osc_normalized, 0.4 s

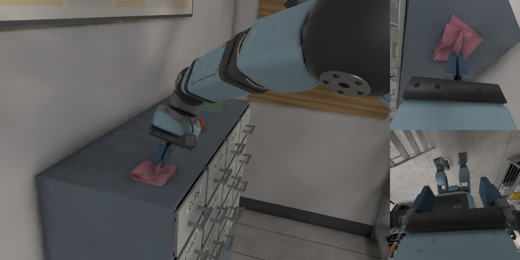R 419 -107 1362, 0 0 -100, 0 -100 0, 94. L 725 128 1132, 34 14 -93, 86 34 37, 3. Camera 464 733 1446, 28 -89 -35, -95 -32 6

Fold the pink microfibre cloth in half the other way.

[0.000, 0.000, 0.000, 0.000, 0.000, 0.000, -1.00, -0.030, 0.008, -0.002, -0.002, -0.011, -0.198, 0.99]
